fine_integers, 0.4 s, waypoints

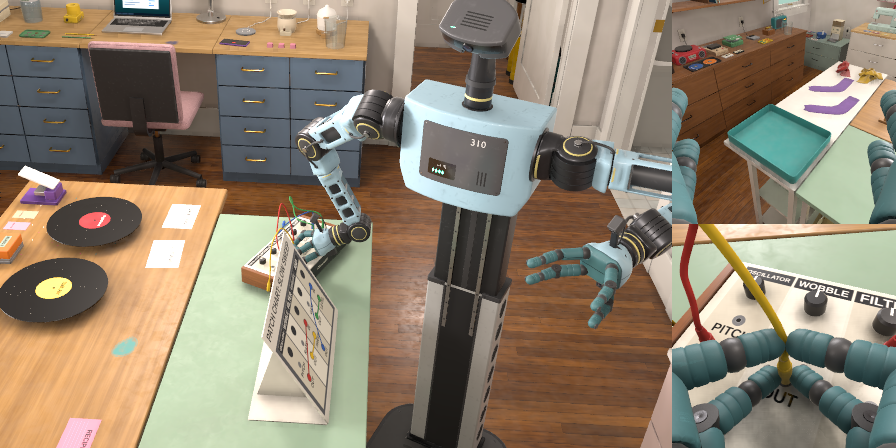R 6 -510 84, 36 -81 -47, -92 -38 -4, 0, tips 19 -7 110, 19 9 109, -19 11 129, -19 -9 128. L 544 330 630, 88 -45 -15, -45 -89 0, 112, tips 19 66 131, 19 -66 131, -19 -66 131, -19 66 131. Base. Camera 1577 447 1374, -75 -39 -54, -47 88 2
560,-50974,8377,19012,-13015,11832,0,1858,-698,10982,1857,869,10934,-1857,1119,12868,-1857,-943,12837,54369,33004,63033,21154,-5046,18146,11170,1856,6607,13106,1857,-6612,13102,-1857,-6612,13102,-1857,6612,13102,0,0,0

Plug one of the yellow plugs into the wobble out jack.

545,-50974,7961,19026,-13031,11828,0,1857,-257,10710,1857,245,10606,-1857,238,12555,-1857,-21,12438,54357,32953,63071,21157,-5044,18140,11170,1856,6611,13104,1857,-6612,13102,-1857,-6611,13103,-1857,6615,13100,-1,5,4
